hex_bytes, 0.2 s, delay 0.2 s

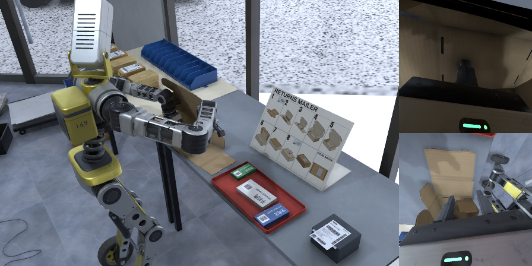R -50 1026 1406, -13 97 18, -58 7 -81, 50. L -186 1132 1662, 21 98 -5, 54 -16 -83, 0. Base. Camera 1948, -4 57 82, 100 7 0

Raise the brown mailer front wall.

8108007FE8008008008A9800800800800800800F42800800800
